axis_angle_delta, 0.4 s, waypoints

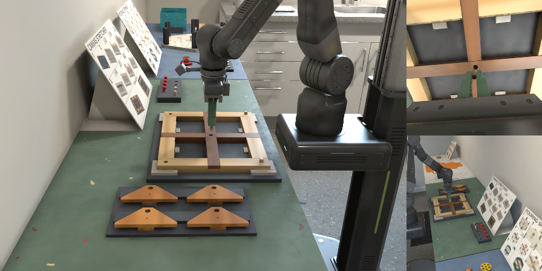R 404 124 929, 0 0 -100, 0 -100 0, 9. Base. Camera 468 1238 1396, -3 -91 -42, -100 3 2

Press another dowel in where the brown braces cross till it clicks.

position: 0.2 -0.4 -1.8; rotation: 0.60 0.61 -0.52 0.3; gripper: 0.0
base: 0.0 -0.1 0.0
